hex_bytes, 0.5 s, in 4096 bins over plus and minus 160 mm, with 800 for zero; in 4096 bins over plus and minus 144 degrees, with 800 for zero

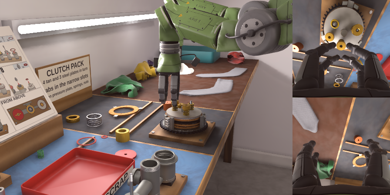R 107 250 1184, -1 100 0, -14 0 -99, 126, tips 18 -74 147, 18 74 147, -18 74 147, -18 -74 147. L 69 288 906, 0 100 0, -20 0 -98, 25, tips 18 20 146, 18 -21 146, -18 -11 143, -18 11 143. Base. Camera 391, 0 29 96, 100 1 0

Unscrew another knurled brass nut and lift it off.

80080080080080080000080080080080080080080080080080080080086E7398077FE802B6DC8D80D8117F78008008008007BC816800839812800800800
